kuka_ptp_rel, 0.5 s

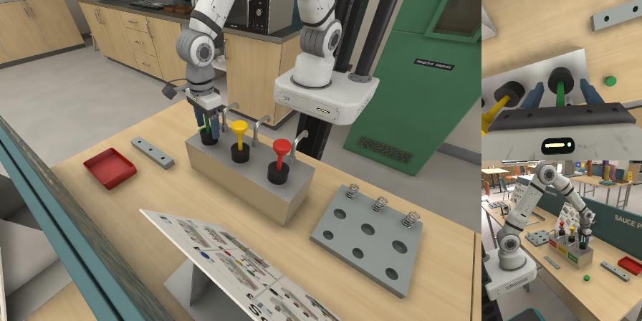R joints 11 31 109 0 40 0, 553 -97 172, 0 0 -100, -20 -98 0, 72. Torso joints 580. Base. Camera 903 322 556, -55 -46 -70, -63 78 -2

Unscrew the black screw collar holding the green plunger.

PTP_REL {A1 -0.12, A2 1.25, A3 0.24, A4 0.01, A5 -1.50, A6 0.11}
